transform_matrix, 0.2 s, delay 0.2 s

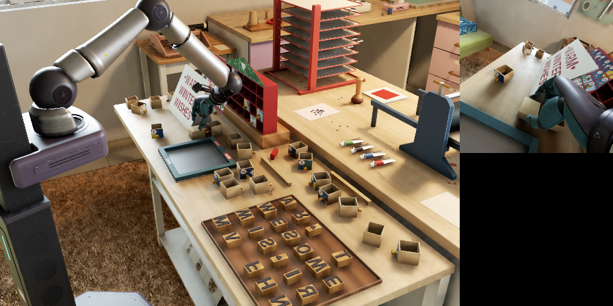R 580 96 63, -26 20 -95, 30 95 12, 33, tips 15 13 124, 15 80 126, 6 44 74, -10 40 66, -22 39 59. Base. Camera -339 -1151 788, 57 66 -49, 75 -66 -3
matrix: -0.920 0.296 -0.257 0.580 0.249 0.948 0.201 0.096 0.303 0.121 -0.945 0.063; gripper: 0.033; thumb: 0.015 0.013 0.124; index: 0.015 0.080 0.126; middle: 0.006 0.044 0.074; ring: -0.010 0.040 0.066; little: -0.022 0.039 0.059
base: 0.000 0.000 0.000

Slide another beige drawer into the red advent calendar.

matrix: -0.917 0.297 -0.265 0.581 0.248 0.947 0.202 0.097 0.311 0.119 -0.943 0.040; middle: 0.006 0.043 0.074; little: -0.021 0.039 0.059
